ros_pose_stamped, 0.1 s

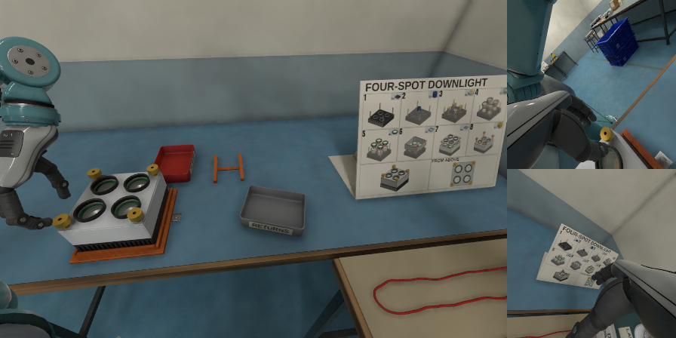R 537 -181 332, 0 0 -100, 100 -1 0, 96, tips 15 -12 123, 21 106 124, 4 106 125. L 243 458 150, 0 -1 -100, 89 46 0, 43, tips 15 -18 124, 21 -75 126, 4 -76 126. Base. Camera 201 39 437, 67 35 -66, 46 -89 0
right_pose: {position: {x: 0.5374, y: -0.1806, z: 0.3322}, orientation: {x: -0.710, y: -0.704, z: 0.001, w: 0.001}}
right_gripper: {position: 0.0960}
right_thumb: {thumb_x: 0.0150, thumb_y: -0.0120, thumb_z: 0.1231}
right_index: {index_x: 0.0212, index_y: 0.1056, index_z: 0.1242}
right_middle: {middle_x: 0.0041, middle_y: 0.1062, middle_z: 0.1253}
left_pose: {position: {x: 0.2427, y: 0.4578, z: 0.1496}, orientation: {x: 0.520, y: 0.854, z: -0.003, w: 0.002}}
left_gripper: {position: 0.0428}
left_thumb: {thumb_x: 0.0150, thumb_y: -0.0178, thumb_z: 0.1244}
left_index: {index_x: 0.0210, index_y: -0.0753, index_z: 0.1255}
left_middle: {middle_x: 0.0043, middle_y: -0.0759, middle_z: 0.1255}
base: {forward: 0.0000, left: 0.0000, turn_left: 0.000}

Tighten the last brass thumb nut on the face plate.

right_pose: {position: {x: 0.5380, y: -0.1806, z: 0.3317}, orientation: {x: -0.710, y: -0.704, z: 0.001, w: 0.001}}
right_thumb: {thumb_x: 0.0150, thumb_y: -0.0119, thumb_z: 0.1231}
left_pose: {position: {x: 0.2506, y: 0.4574, z: 0.1663}, orientation: {x: 0.444, y: 0.896, z: -0.001, w: 0.000}}
left_gripper: {position: 0.0426}
left_thumb: {thumb_x: 0.0155, thumb_y: -0.0175, thumb_z: 0.1244}
left_index: {index_x: 0.0217, index_y: -0.0753, index_z: 0.1255}
left_middle: {middle_x: 0.0043, middle_y: -0.0759, middle_z: 0.1256}
base: {forward: -0.0001, left: 0.0001, turn_left: 0.000}
